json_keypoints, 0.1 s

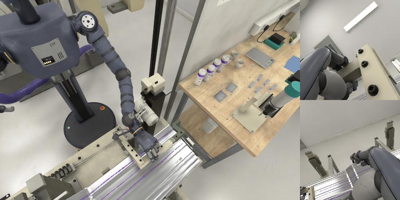R 503 -228 813, 45 64 -62, 84 -55 4, 96, tips 15 -12 123, 21 106 124, 4 106 125, -13 107 122, -28 104 102. L 791 127 465, 72 1 -69, -69 -1 -72, 0, tips 17 -38 122, 23 -54 124, 5 -47 122, -11 -44 56, -23 -42 51. Camera 887 -39 1271, -38 38 -84, 62 78 7
{"right": {"points": [448.7, -305.4, 887.1, 454.7, -196.3, 810.7, 551.6, -259.9, 815.6], "thumb": [14.9, -12.0, 123.1], "index": [21.1, 105.6, 124.2], "middle": [3.9, 106.2, 125.3], "ring": [-12.5, 106.7, 121.6], "little": [-28.2, 104.3, 102.2]}, "left": {"points": [703.9, 125.4, 547.4, 784.0, 126.6, 457.4, 797.8, 126.8, 471.9], "thumb": [17.1, -38.2, 121.8], "index": [23.4, -54.3, 124.3], "middle": [4.8, -47.2, 121.6], "ring": [-10.6, -43.6, 55.8], "little": [-22.5, -42.2, 50.5]}}

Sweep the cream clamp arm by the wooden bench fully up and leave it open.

{"right": {"points": [451.2, -305.3, 886.8, 457.3, -196.2, 810.4, 554.1, -259.9, 815.2]}, "left": {"points": [663.1, 124.1, 581.1, 758.4, 124.4, 507.5, 769.3, 124.4, 524.3], "thumb": [20.9, -73.6, 103.0], "index": [19.5, -35.1, 115.0], "middle": [4.4, -35.6, 113.4], "ring": [-10.7, -43.5, 55.5], "little": [-22.1, -42.2, 50.7]}}
